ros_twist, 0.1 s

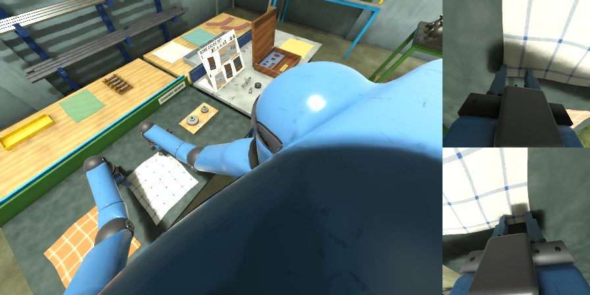R 622 -128 20, 0 0 -100, 100 0 0, 40. L 621 121 18, 0 0 -100, -100 0 0, 40. Base. Camera 76 -49 804, 34 -37 -87, -74 -67 0

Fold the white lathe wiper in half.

right_twist: {linear: {x: 0.002, y: 0.000, z: -0.012}, angular: {x: 0.00, y: 0.00, z: 0.00}}
right_gripper: {position: 0.040}
left_twist: {linear: {x: -0.002, y: 0.003, z: -0.013}, angular: {x: 0.00, y: 0.00, z: 0.00}}
left_gripper: {position: 0.040}
cmd_vel: {linear: {x: 0.000, y: 0.000}, angular: {z: 0.00}}
